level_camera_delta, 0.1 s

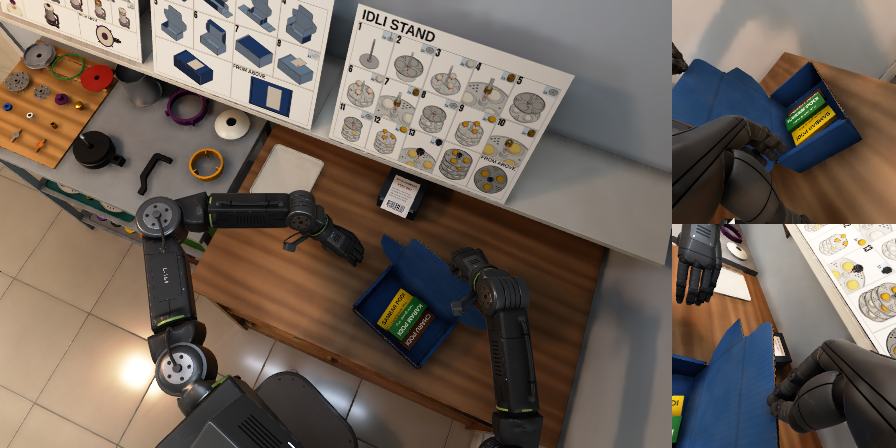R 265 1027 285, 3 100 2, -29 -1 96, 0, tips 12 38 103, 18 42 105, 3 40 104, -11 42 102, -23 44 92. L 11 1149 362, 6 100 6, -88 2 48, 70, tips 13 2 104, 18 -80 106, 3 -81 105, -11 -81 103, -23 -81 89. Base. Camera 2122, 0 93 36, 100 0 0

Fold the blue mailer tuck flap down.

R494503494503500498500t503511496i499492496m500497499r500500500l500499500 L500500500500500500499t500500500i500500500m500500500r500500500l500500500 B500500500
